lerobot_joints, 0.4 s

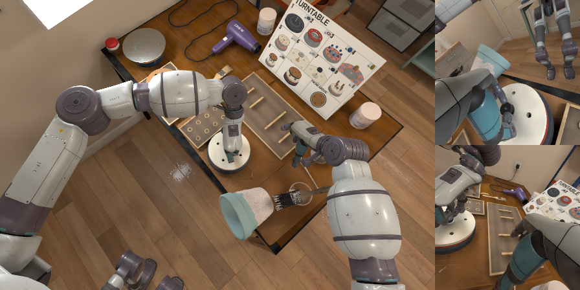R joints 131 51 -99 82 113 -52 -16, 865 -250 867, -12 12 -99, 74 68 0, 85, tips 21 -14 152, 21 130 153, 9 54 93. L joints 124 17 -95 69 128 -85 -94, 760 -62 815, 0 -2 -100, 79 61 -1, 12, tips 24 -35 133, 26 -79 135, 9 -56 78. Torso joints 286. Base. Camera 481 -184 1695, 29 18 -94, 51 -86 -1
{"right_j1.pos": 130.6, "right_j2.pos": 51.5, "right_j3.pos": -98.5, "right_j4.pos": 82.3, "right_j5.pos": 112.8, "right_j6.pos": -52.0, "right_j7.pos": -16.1, "right_grip.pos": 71, "right_thumb_x.pos": 21.5, "right_thumb_y.pos": -13.6, "right_thumb_z.pos": 151.9, "right_index_x.pos": 21.4, "right_index_y.pos": 129.6, "right_index_z.pos": 152.7, "right_middle_x.pos": 8.9, "right_middle_y.pos": 53.9, "right_middle_z.pos": 92.7, "left_j1.pos": 124.5, "left_j2.pos": 17.2, "left_j3.pos": -95.0, "left_j4.pos": 69.2, "left_j5.pos": 128.3, "left_j6.pos": -85.3, "left_j7.pos": -94.4, "left_grip.pos": 10, "left_thumb_x.pos": 24.5, "left_thumb_y.pos": -35.0, "left_thumb_z.pos": 133.0, "left_index_x.pos": 26.1, "left_index_y.pos": -78.7, "left_index_z.pos": 135.1, "left_middle_x.pos": 8.7, "left_middle_y.pos": -55.6, "left_middle_z.pos": 78.3, "t1.pos": 286.2, "forward.pos": 0.0, "left.pos": 0.0, "turn_left.pos": 0.0}

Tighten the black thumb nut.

{"right_j1.pos": 130.6, "right_j2.pos": 51.5, "right_j3.pos": -98.5, "right_j4.pos": 82.3, "right_j5.pos": 112.8, "right_j6.pos": -52.0, "right_j7.pos": -16.1, "right_grip.pos": 71, "right_thumb_x.pos": 21.5, "right_thumb_y.pos": -13.2, "right_thumb_z.pos": 152.5, "right_index_x.pos": 21.4, "right_index_y.pos": 129.8, "right_index_z.pos": 152.6, "right_middle_x.pos": 8.9, "right_middle_y.pos": 53.9, "right_middle_z.pos": 92.8, "left_j1.pos": 125.3, "left_j2.pos": 8.4, "left_j3.pos": -96.9, "left_j4.pos": 60.7, "left_j5.pos": 123.6, "left_j6.pos": -104.8, "left_j7.pos": -122.9, "left_grip.pos": 0, "left_thumb_x.pos": 25.5, "left_thumb_y.pos": -43.2, "left_thumb_z.pos": 130.4, "left_index_x.pos": 28.1, "left_index_y.pos": -69.2, "left_index_z.pos": 131.6, "left_middle_x.pos": 8.7, "left_middle_y.pos": -55.3, "left_middle_z.pos": 79.0, "t1.pos": 285.8, "forward.pos": 0.0, "left.pos": 0.1, "turn_left.pos": 0.0}
